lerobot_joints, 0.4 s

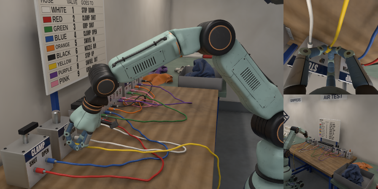R joints -28 21 81 -26 45 -46, 599 237 55, 45 -1 -89, 5 100 1, 5, tips 0 -19 146, 5 4 146, -5 4 145. Torso joints 73. Base. Camera 173 887 461, 28 -91 -30, -96 -29 -1
{"j1.pos": -27.8, "j2.pos": 21.0, "j3.pos": 81.5, "j4.pos": -26.4, "j5.pos": 44.6, "j6.pos": -45.8, "grip.pos": 4, "thumb_x.pos": 0.0, "thumb_y.pos": -19.2, "thumb_z.pos": 145.6, "index_x.pos": 5.5, "index_y.pos": 4.2, "index_z.pos": 145.7, "middle_x.pos": -4.7, "middle_y.pos": 3.9, "middle_z.pos": 145.3, "t1.pos": 72.8, "forward.pos": 0.0, "left.pos": 0.0, "turn_left.pos": 0.0}

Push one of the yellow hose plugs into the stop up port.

{"j1.pos": -27.7, "j2.pos": 22.3, "j3.pos": 79.7, "j4.pos": -26.9, "j5.pos": 44.7, "j6.pos": -45.5, "grip.pos": 11, "thumb_x.pos": 0.0, "thumb_y.pos": 0.9, "thumb_z.pos": 134.7, "index_x.pos": -19.8, "index_y.pos": -11.7, "index_z.pos": 124.7, "middle_x.pos": 20.0, "middle_y.pos": -11.1, "middle_z.pos": 124.4, "t1.pos": 72.8, "forward.pos": 0.0, "left.pos": 0.0, "turn_left.pos": 0.0}
